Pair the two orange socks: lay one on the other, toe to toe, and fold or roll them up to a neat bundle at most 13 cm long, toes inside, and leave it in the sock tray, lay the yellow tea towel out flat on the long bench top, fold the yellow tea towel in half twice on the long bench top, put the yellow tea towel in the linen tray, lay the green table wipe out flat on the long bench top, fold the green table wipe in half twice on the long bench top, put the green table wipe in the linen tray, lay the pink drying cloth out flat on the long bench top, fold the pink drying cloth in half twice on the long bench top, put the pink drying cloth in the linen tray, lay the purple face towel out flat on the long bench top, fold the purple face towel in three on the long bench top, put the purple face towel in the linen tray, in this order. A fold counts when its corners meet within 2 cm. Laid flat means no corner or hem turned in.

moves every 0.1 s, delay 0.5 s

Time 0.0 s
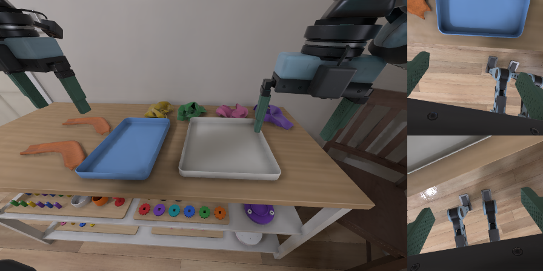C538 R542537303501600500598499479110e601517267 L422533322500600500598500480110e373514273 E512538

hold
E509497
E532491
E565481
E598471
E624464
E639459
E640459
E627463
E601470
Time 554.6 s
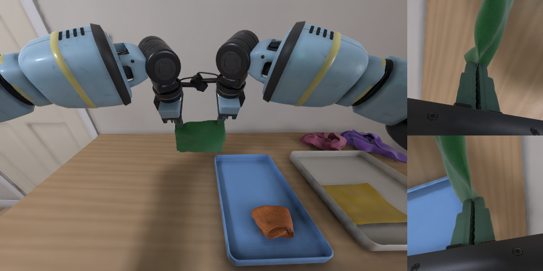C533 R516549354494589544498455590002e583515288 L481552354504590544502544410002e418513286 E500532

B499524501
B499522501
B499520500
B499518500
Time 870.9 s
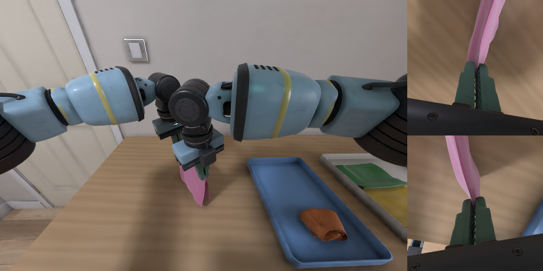C533 R502573318510599510579486560004e570517290 L479574348510599510423515438004e418523290 E500532

R506500515504485498500 L495500502504485498500e492495495
R505500516504485498500e506501499 L496501501504486499500
R505499516504485498500 L496500500504486499500
R504498518505486499500 L495499501504485498500
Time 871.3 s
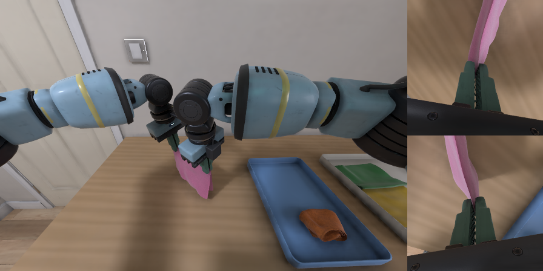C533 R505573324513598516562479575004e570518291 L476574349513598517439521424004e412523289 E500532

R503502518504486499500 L496502501504485498500
R503501518504485499500 L497501501504485499500
R503500518505485499500 L497501501504485499500
R503501519505485498500 L497501501504486499500
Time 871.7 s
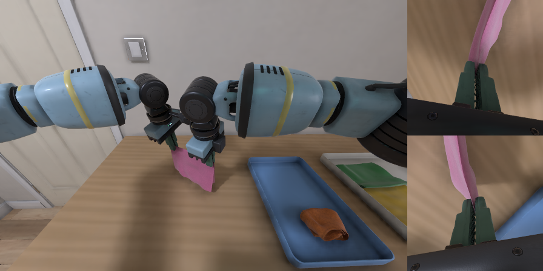C533 R507571330512596524546474585004e573517290 L474572349511596524454527415004e409520286 E500532

R502502519505485498500 L497501501505486498500
R501502520504486499500 L497501500505485498500e500493497
R501501520504486499500e503502500 L498502499504486499500
R501501515504489499500 L499501499503489499500
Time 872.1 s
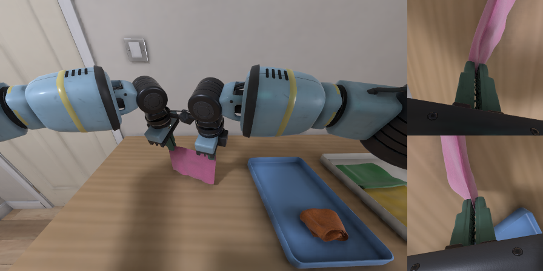C533 R509572339506594533523466591004e575519291 L473573350506594533478534408004e408519286 E500532

R500499510503493499500 L499500500502493499500
R500501504 L499501500501496500500
R500501501500499500500
hold
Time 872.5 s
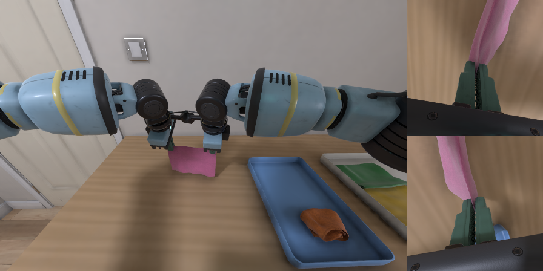C533 R510572346501592538505462592004e577521291 L472573349501592539496539408004e408516284 E500532

hold
R500500500
hold
hold
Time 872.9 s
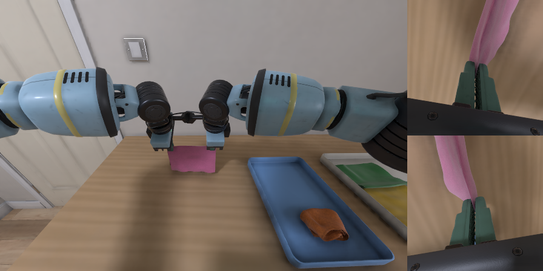C533 R510573349499591541499459591004e577521291 L472574349499591541502541409004e408516284 E500532

hold
hold
hold
hold
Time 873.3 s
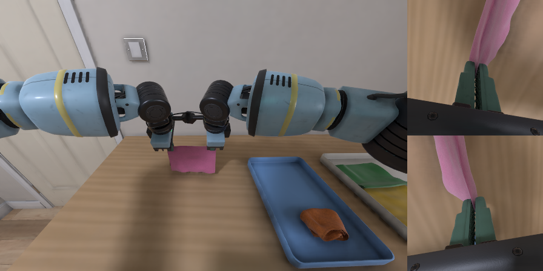C533 R510573349499591541499459591004e577521291 L472574349499591541502541409004e408516284 E500532

R501504497 L500504497
R501509493 L500508493
R500511489 L500510489
R500510485 L500510486
R501508482 L500509483
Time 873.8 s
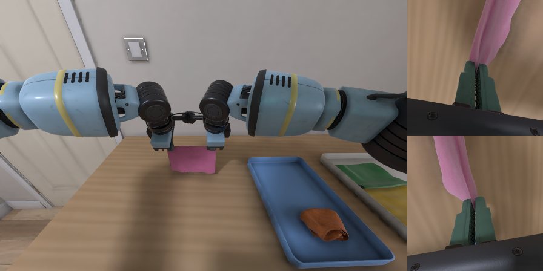C533 R510573349499591541499459591004e577521291 L472574349499591541502541409004e408516284 E500532

R501506481 L500506481
R500504480 L500504480
R500503480e505495497 L500504480
R500504481 L500506481e495497496
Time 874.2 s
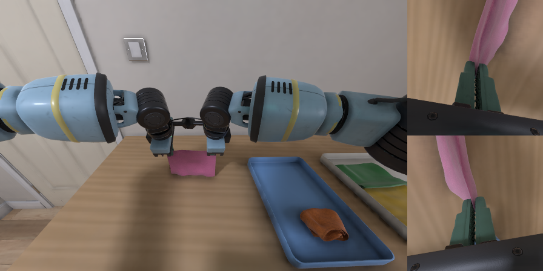C533 R510577344499591541499459591004e579522291 L472578344499591541502541409004e406517284 E500532

R500507482 L500508482
R500509483 L500509484
R501512483 L500511484
R501511484 L501511484
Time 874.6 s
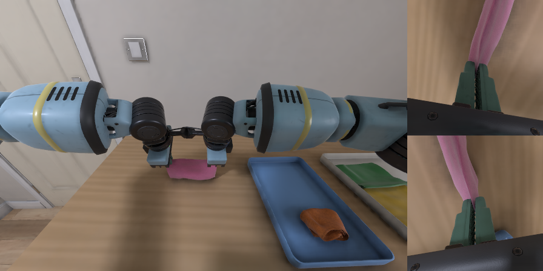C533 R510578336499591541499459591004e582521290 L472579336499591541502541409004e403517282 E500532

R500512485 L501512484
R500514486 L500514485499500500500
R500515486 L500515486
R501515487499499500500 L500515487e500503501
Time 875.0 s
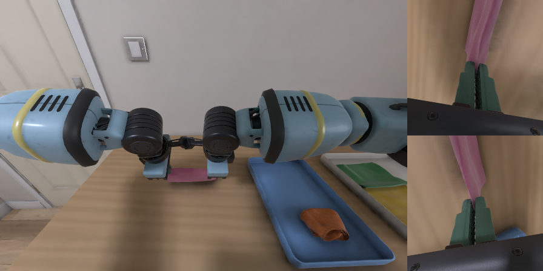C533 R510583327499591541499459591004e584521289 L472584328499591541502541409004e401517281 E500532

R501515488 L500515488499500500500
R501516488499500500500 L500516488498500500500
R500517488498500500500 L500517488
R500517488497500500500 L500516488497500500500
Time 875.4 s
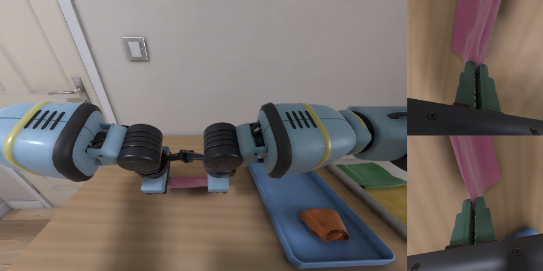C533 R510588322499591541499459591004e585524290 L472589322499591541502541409004e400519282 E500532

R500516489496500499500e498505502 L500516488496500500500
R500513491497500499500 L500513491497500500500
R500509495498500500500 L500509494498499500500
R500505497 L500505496
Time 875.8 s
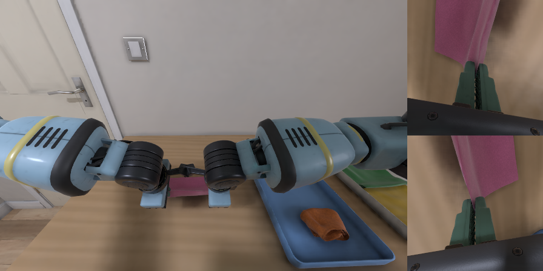C533 R511595317499592539499461592004e585527291 L472596317499592539502539408004e400521283 E500532

L500502498499500500500
hold
hold
R500501498497500500500 L499502498497500500500
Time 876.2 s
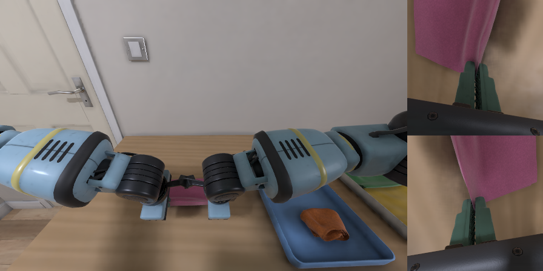C533 R510601313499594535499465594004e584530291 L472601313499594535502535406004e401524284 E500532

R500502495494500500500 L499503496494500500500
R500503493491500500500 L500504494491500500500
R500504493489500500500 L500504492489500500500
R500505493489500499500 L500505492488500500500
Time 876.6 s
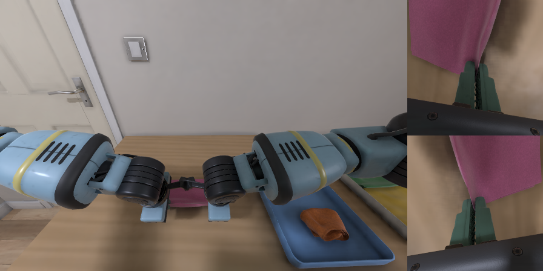C533 R510601313499594535499465594004e585530291 L472602313499594535502535406004e401524284 E500532

R500504493489499499500 L500505493488500500500e503502502
R500504494489499500500 L500505494488500500500
R500504495489500500500 L500505494489500500500
R500504496491500500500 L500506495491500500500
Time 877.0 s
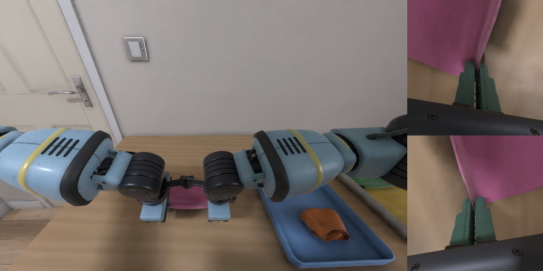C533 R510602310499598521499479598004e585532292 L472603310499598522502522402004e400525284 E500532

R500503497494500500500 L500505497493500500500
L500504498
hold
R500502499499500499500
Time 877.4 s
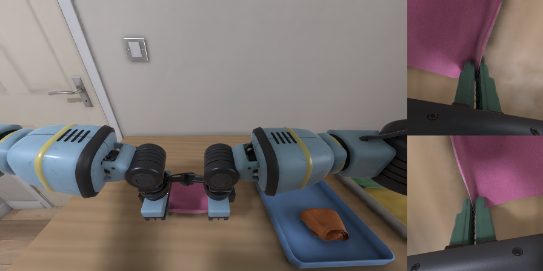C533 R510603308499600506499494600004e584534292 L472604308500600507502507400004e401526285 E500532

hold
hold
R501500498504500500514 L500501497503500501514
R501498497508500500524e502491498 L500500496507500501524
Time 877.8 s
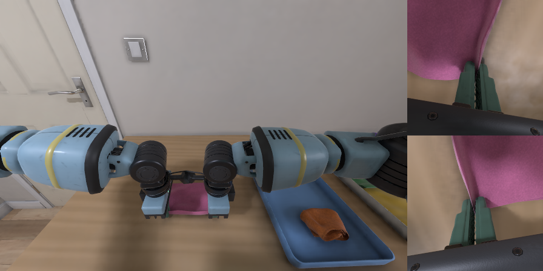C533 R510603307499600503499497600004e584535292 L473604308500600503503503400004e401528285 E500532

R500496496511500500500 L500498494510500500500
R500495495513500501517 L500496495513500500524
R500497494514500501500 L500496494515500501500
R500495495516500500508 L500494495516500500508
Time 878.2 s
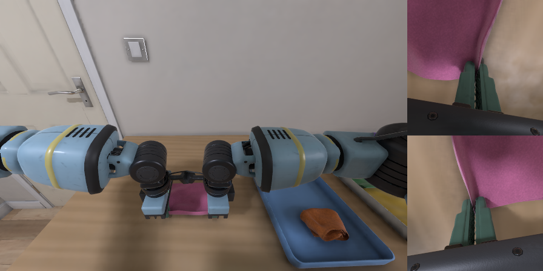C533 R510603307500600505499495600010e584535292 L473604307500600505503505400004e401527285 E500532

R500496495515500500500e494489500 L500495495515500500500
R500496496513500500500 L499496496513500500500
R500498498508500500500 L500498497508500500500
R500499499503500500500
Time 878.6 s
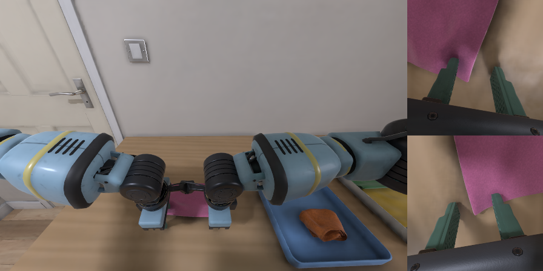C533 R511603305499597523499477597042e585532292 L473604305499597523503523403042e401525284 E500532

hold
hold
R500497501497500500500 L499496502497500500500
R500493503494500500500 L498492503494500500500e497491495
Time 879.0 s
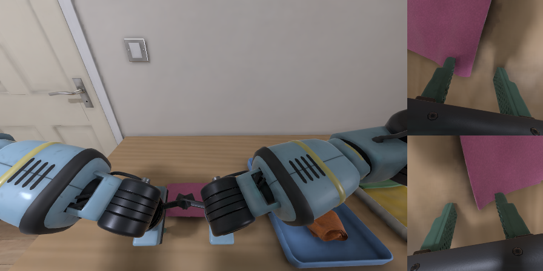C533 R511601303499591541499459591050e583528292 L472602303499591541503541409050e401524284 E500532

R501490506492500500500 L498489505492500500500
R501488507490500500500 L498488507490501500500
R500487509489500500500 L499487509490501499500
R500489509489500501500 L500489510489501499500
